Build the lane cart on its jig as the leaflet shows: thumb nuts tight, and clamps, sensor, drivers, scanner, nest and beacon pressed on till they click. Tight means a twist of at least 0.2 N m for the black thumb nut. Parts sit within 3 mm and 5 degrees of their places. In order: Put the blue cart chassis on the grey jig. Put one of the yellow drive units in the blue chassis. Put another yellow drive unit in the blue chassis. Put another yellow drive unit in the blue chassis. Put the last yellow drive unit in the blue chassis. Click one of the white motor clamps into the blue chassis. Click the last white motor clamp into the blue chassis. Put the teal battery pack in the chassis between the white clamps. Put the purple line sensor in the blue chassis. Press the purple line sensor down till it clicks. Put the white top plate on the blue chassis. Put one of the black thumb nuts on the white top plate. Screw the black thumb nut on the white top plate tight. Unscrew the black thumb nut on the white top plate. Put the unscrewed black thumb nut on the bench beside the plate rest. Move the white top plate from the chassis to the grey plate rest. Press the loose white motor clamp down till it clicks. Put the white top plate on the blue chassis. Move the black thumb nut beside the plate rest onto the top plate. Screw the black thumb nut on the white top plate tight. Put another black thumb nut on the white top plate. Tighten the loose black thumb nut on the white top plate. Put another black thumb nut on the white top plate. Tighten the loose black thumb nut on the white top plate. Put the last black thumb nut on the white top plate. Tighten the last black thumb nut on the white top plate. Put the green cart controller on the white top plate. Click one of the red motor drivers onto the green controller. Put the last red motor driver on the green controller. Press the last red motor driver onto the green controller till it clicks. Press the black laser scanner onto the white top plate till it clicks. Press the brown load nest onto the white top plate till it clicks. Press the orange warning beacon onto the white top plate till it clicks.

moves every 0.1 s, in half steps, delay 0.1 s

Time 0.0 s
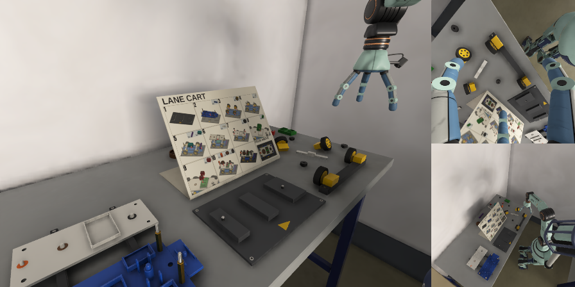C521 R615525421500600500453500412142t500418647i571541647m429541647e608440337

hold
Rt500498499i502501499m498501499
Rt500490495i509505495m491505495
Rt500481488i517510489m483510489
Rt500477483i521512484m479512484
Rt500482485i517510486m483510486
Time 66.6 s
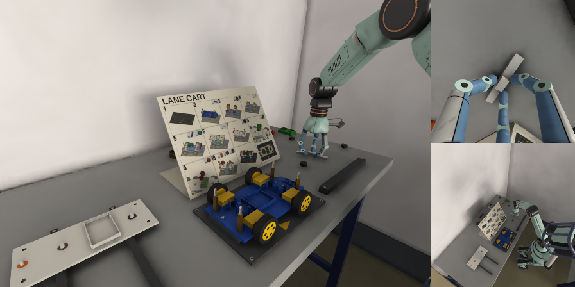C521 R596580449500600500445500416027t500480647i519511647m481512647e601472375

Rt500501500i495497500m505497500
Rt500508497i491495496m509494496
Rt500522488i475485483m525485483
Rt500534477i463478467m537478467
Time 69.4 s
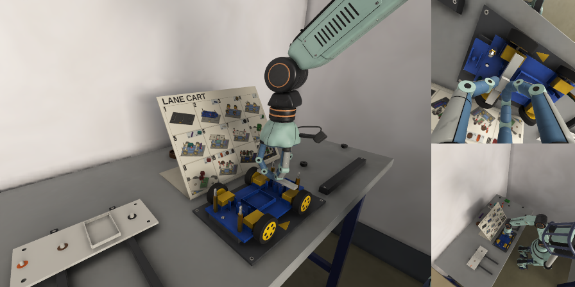C521 R540565377500600500424500436009t500485646i505510642m495510642e592450331

R500498500500500500500
hold
R500500500
hold
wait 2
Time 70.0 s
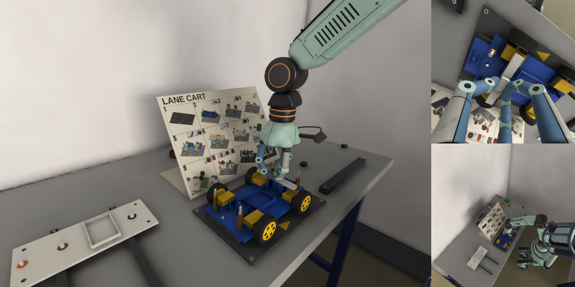C521 R540565377500600500423500436009t500485646i505510642m495510642e592450331

R502502501
R502506501499500494500
R502510501
R501510503498500496500
R502506501499500497500
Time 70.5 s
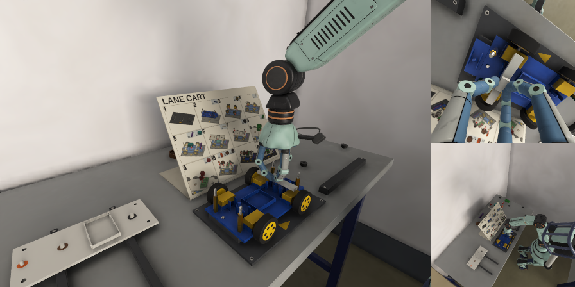C521 R540566377503600499423502436009t500485646i505510642m495510642e590451332

R500504500
R501508498
R500512500
R500512500
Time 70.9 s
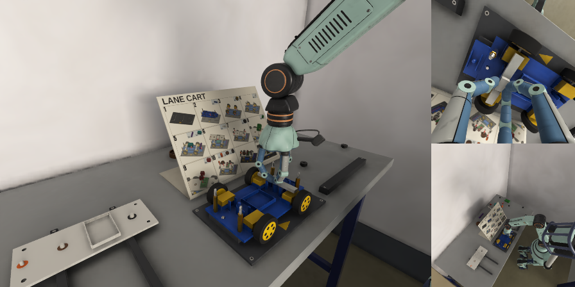C521 R540568377504600500423503436009t500485646i505510642m495510642e590452333

R500510500
R500512500
R500516500
R501520498m529476469
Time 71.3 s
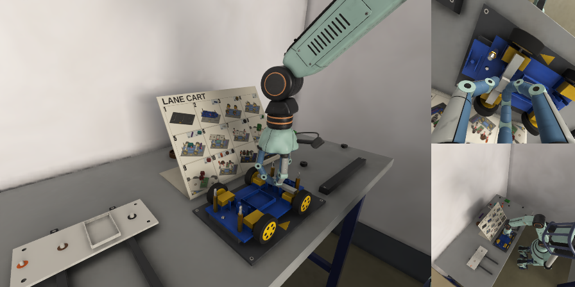C521 R540569377504600500423503436009t500485645i505511642m495511642e589452333

R500522500
R500528500i473476470
R499500502500500500500
Ri473476471
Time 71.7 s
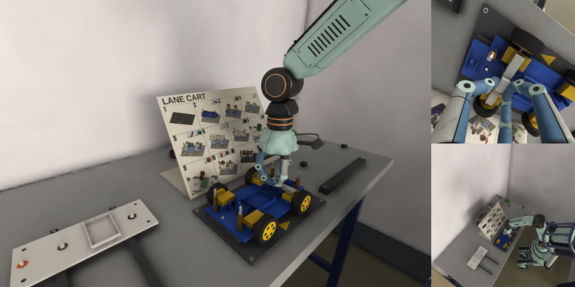C521 R540569377503600500423503436009t500485645i504510641m495510642e589452334

R500502500
hold
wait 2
R501502498498500499500
R501498498
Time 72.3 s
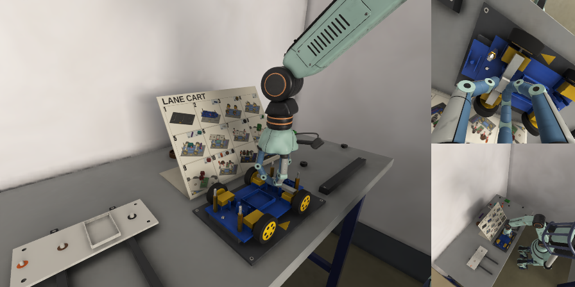C521 R540569378503600500423503436009t500485645i504510642m495511642e589452333

R501496498
hold
hold
R500498500
R500500500
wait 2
Rt500518490i484487487m517486487
Rt500499500i499500500m501500500
Rt500498500i502501500m498501500
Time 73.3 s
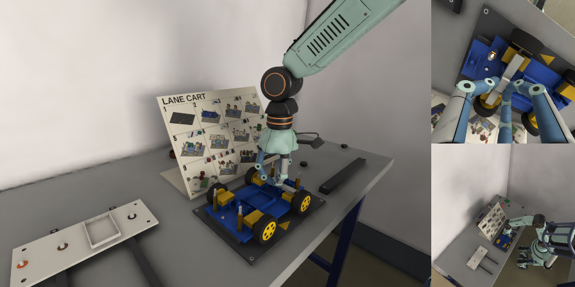C521 R540569377504600499423503436010t500485645i505511642m495511643e589452334

Rt500496500i503502500m497502500
Rt500493500i508502501m492503501
Rt500491500i510502502m489502502
Rt500495501i512501504m488501503
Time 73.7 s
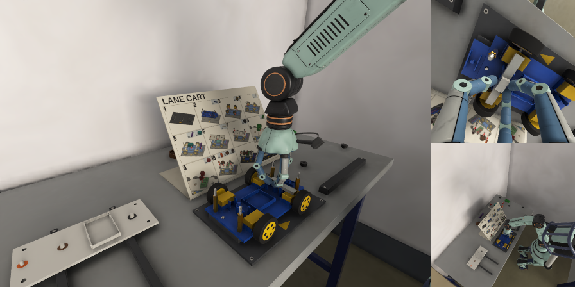C521 R540569377504600499423503436021t500478646i510513643m489513644e589452333

Rt500498501i509500503m492500502
Rm493499502
R500500500i504499501m494498501
R500498500i504499501m495498501
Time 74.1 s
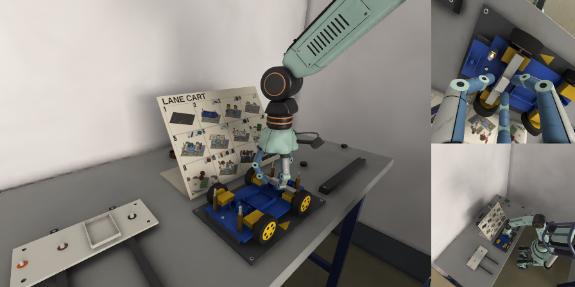C521 R540569377504600499423503436034t500474647i520514646m480514646e589452333

R500496500i504499501m496498501
R500482500
R499458502i502499500
R499430502i500499500m500499500
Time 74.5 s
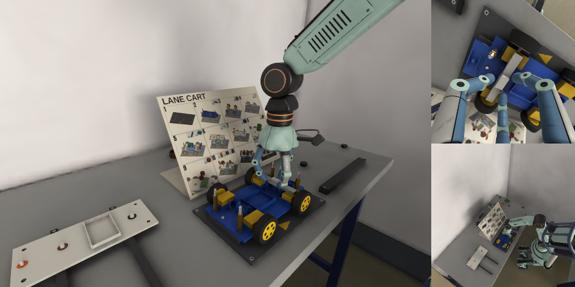C521 R540566377504600499423503436037t500474647i524513647m475512647e590452333

R496402502i499500500m502501500
R494388501
R494382501
R497396501
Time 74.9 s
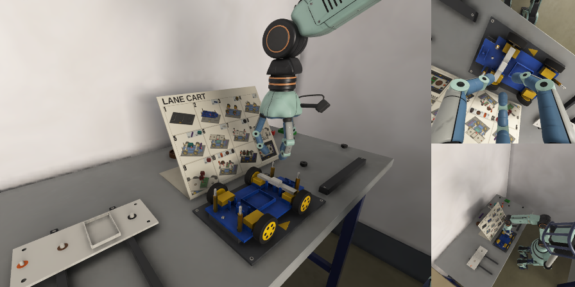C521 R539544377503600500423502436037t500474647i523512647m477513647e597448327

R497416501
R502444501
R507470500
R508490498
